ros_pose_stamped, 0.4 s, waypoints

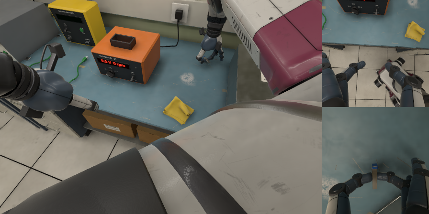R 582 -525 21, 1 -6 -100, 1 -100 6, 5, tips 0 -14 128, 23 85 142, 0 9 130, -23 82 144. L 427 46 192, 29 -32 -90, -72 -69 1, 45, tips 0 32 145, 23 -103 129, 0 -31 147, -23 -100 131. Camera 125 -33 505, 52 -26 -82, -45 -89 0
right_pose: {position: {x: 0.5823, y: -0.5250, z: 0.0213}, orientation: {x: 1.000, y: 0.004, z: 0.003, w: 0.028}}
right_gripper: {position: 0.0051}
right_thumb: {thumb_x: 0.0000, thumb_y: -0.0141, thumb_z: 0.1283}
right_index: {index_x: 0.0230, index_y: 0.0849, index_z: 0.1422}
right_middle: {middle_x: 0.0000, middle_y: 0.0086, middle_z: 0.1303}
right_ring: {ring_x: -0.0230, ring_y: 0.0815, ring_z: 0.1437}
left_pose: {position: {x: 0.4272, y: 0.0455, z: 0.1921}, orientation: {x: 0.897, y: -0.383, z: 0.203, w: 0.091}}
left_gripper: {position: 0.0446}
left_thumb: {thumb_x: 0.0000, thumb_y: 0.0317, thumb_z: 0.1454}
left_index: {index_x: 0.0230, index_y: -0.1027, index_z: 0.1292}
left_middle: {middle_x: 0.0000, middle_y: -0.0306, middle_z: 0.1469}
left_ring: {ring_x: -0.0230, ring_y: -0.1005, ring_z: 0.1311}

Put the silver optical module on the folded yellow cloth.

right_pose: {position: {x: 0.5614, y: -0.4737, z: 0.0470}, orientation: {x: 0.998, y: 0.051, z: 0.006, w: 0.035}}
right_gripper: {position: 0.0000}
right_thumb: {thumb_x: 0.0000, thumb_y: -0.0113, thumb_z: 0.1269}
right_index: {index_x: 0.0230, index_y: 0.0839, index_z: 0.1428}
right_middle: {middle_x: 0.0000, middle_y: 0.0025, middle_z: 0.1271}
right_ring: {ring_x: -0.0230, ring_y: 0.0792, ring_z: 0.1450}
left_pose: {position: {x: 0.4271, y: 0.0457, z: 0.1921}, orientation: {x: 0.897, y: -0.383, z: 0.203, w: 0.091}}
left_gripper: {position: 0.0452}
left_thumb: {thumb_x: 0.0000, thumb_y: 0.0322, thumb_z: 0.1452}
left_index: {index_x: 0.0230, index_y: -0.1022, index_z: 0.1298}
left_middle: {middle_x: 0.0000, middle_y: -0.0314, middle_z: 0.1468}
left_ring: {ring_x: -0.0230, ring_y: -0.1033, ring_z: 0.1283}
